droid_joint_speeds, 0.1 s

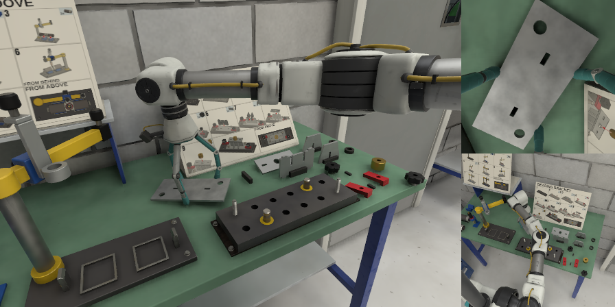R joints 89 -6 -84 49 78 -96 94, 711 80 838, -1 -9 -100, 77 -64 5, 112, tips 0 -66 199, 52 31 200, -51 31 199. Torso joints 280. Base. Camera 142 244 1225, 80 -39 -46, -47 -88 -6

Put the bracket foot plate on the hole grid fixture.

[0.00, 0.07, -0.01, 0.10, 0.00, 0.00, -0.13, 0.45, 0.000, 0.000, 0.000, 0.000, 0.000, 0.000, 0.000, 0.000, 0.000, 0.000, 0.000, 0.000, 0.00]
